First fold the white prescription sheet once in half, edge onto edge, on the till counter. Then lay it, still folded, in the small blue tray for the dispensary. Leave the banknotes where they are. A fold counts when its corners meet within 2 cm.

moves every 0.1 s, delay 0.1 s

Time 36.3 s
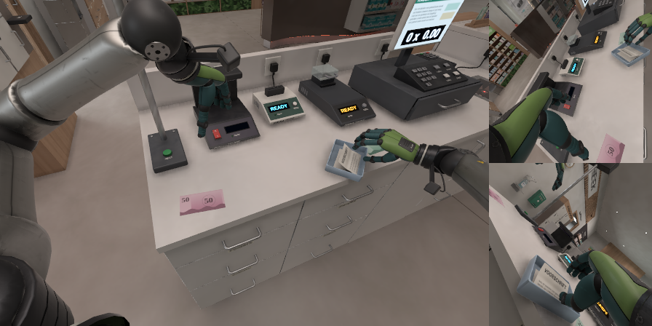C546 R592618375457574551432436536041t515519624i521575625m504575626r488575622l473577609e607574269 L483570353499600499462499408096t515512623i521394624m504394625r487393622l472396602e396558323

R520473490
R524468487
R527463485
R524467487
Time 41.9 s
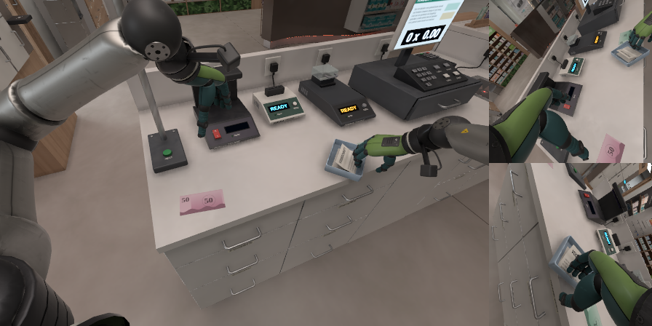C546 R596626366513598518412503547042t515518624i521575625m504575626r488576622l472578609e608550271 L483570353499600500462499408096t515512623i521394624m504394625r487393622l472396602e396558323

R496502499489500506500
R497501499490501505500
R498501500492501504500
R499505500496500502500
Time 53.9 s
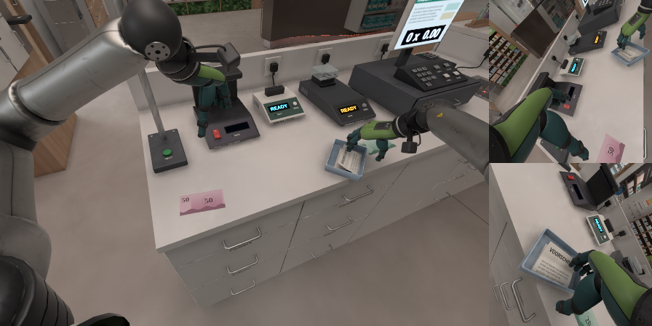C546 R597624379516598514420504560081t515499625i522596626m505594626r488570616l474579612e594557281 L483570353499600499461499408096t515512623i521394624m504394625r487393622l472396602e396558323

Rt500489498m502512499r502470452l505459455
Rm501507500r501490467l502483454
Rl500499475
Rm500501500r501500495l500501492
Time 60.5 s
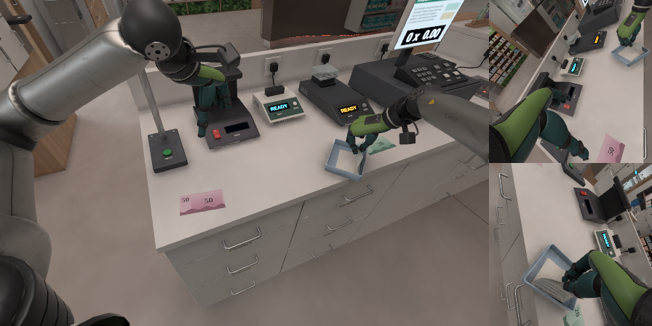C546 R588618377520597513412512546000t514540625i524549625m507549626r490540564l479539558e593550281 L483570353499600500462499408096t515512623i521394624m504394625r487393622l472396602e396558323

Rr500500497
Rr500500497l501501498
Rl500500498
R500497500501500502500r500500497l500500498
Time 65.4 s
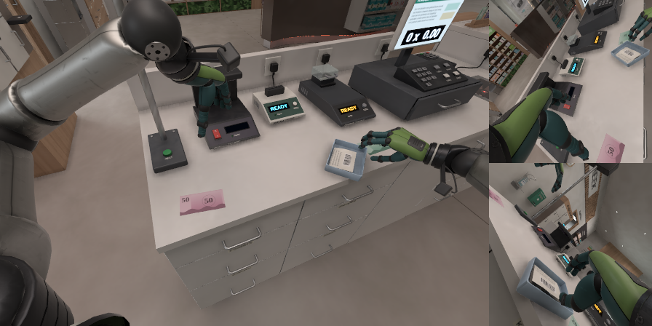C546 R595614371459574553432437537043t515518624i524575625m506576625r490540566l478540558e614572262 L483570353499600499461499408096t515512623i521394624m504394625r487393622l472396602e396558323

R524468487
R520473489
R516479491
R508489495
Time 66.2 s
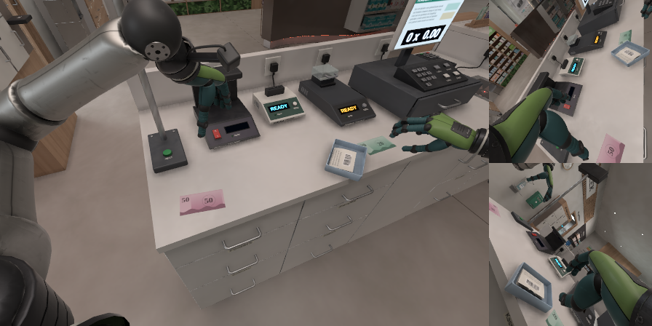C546 R607599365459575553432437537043t515518625i524576625m506576625r490540566l478540559e621564255 L483570353499600499462499408096t515512623i521394624m504394625r487393622l472396602e396558323

hold
hold
hold
hold
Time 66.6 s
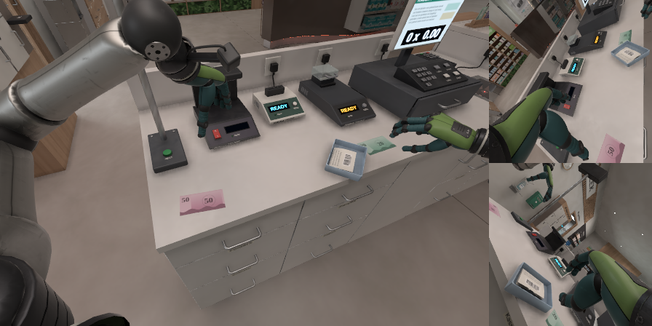C546 R607599365459575553432437537043t515518625i524576625m506576625r490540566l478540559e621564255 L483570353499600500462499408096t515512623i521394624m504394625r487393622l472396602e396558323

hold
hold
hold
hold
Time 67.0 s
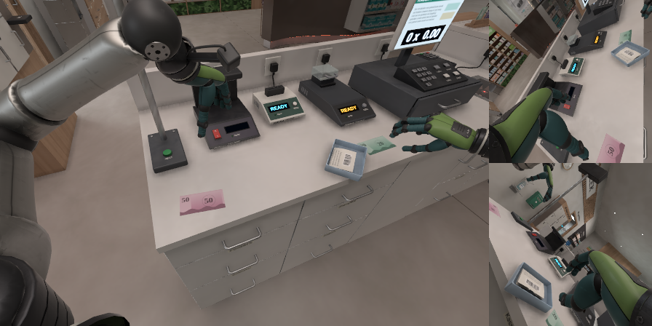C546 R607599365459575553432437537043t515518625i524576625m506576625r490540566l478540559e621564255 L483570353499600500462499408096t515512623i521394624m504394625r487393622l472396602e396558323

done
